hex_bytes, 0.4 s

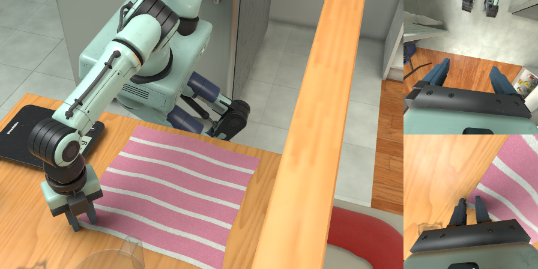R -223 782 525, 3 100 2, 88 -3 47, 24. L 324 576 1041, 0 100 0, 31 0 95, 94. Camera 1555, 1 72 70, 100 -1 0

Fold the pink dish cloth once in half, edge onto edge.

8028717FA8027F77FBF08800800800800800800000
